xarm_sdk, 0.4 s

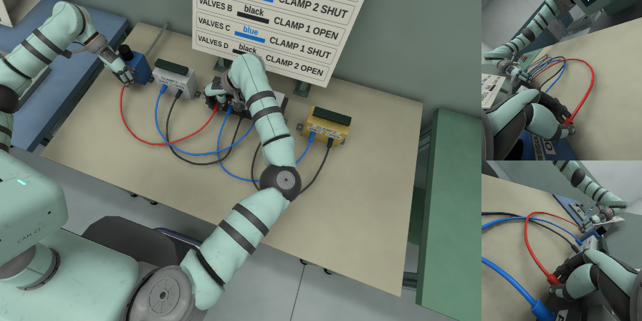R 624 -101 45, -1 0 -100, -3 100 0, 9, tips 13 27 105, 21 50 106, 5 50 106. L 613 217 44, 0 0 -100, 21 98 0, 9, tips 14 -26 105, 20 -48 106, 5 -47 106. Base. Camera 237 -321 687, 35 12 -93, 33 -94 0
right.set_servo_cartesian([624.0, -100.8, 45.3, 179.8, -0.5, -178.4])
right.set_gripper_position(100)
right.move_thumb(12.9, 27.5, 105.2)
right.move_index(20.8, 49.5, 106.4)
right.move_middle(5.3, 49.5, 105.8)
left.set_servo_cartesian([613.0, 216.7, 44.3, 180.0, -0.2, 168.1])
left.set_gripper_position(91)
left.move_thumb(13.7, -26.3, 105.1)
left.move_index(20.5, -48.4, 105.8)
left.move_middle(4.9, -46.5, 105.9)
base.move(0.0, 0.0, 0.0)

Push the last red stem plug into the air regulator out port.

right.set_servo_cartesian([625.5, -101.5, 45.2, 179.9, -0.4, -178.5])
right.set_gripper_position(0)
right.move_thumb(10.9, 33.9, 103.3)
right.move_index(19.8, 44.6, 105.4)
right.move_middle(5.5, 46.5, 104.7)
left.set_servo_cartesian([616.3, 216.7, 44.3, 179.9, -0.3, 168.1])
left.set_gripper_position(0)
left.move_thumb(12.8, -33.9, 103.1)
left.move_index(19.4, -43.8, 104.4)
left.move_middle(5.2, -42.1, 104.0)
base.move(0.1, -0.1, 0.0)
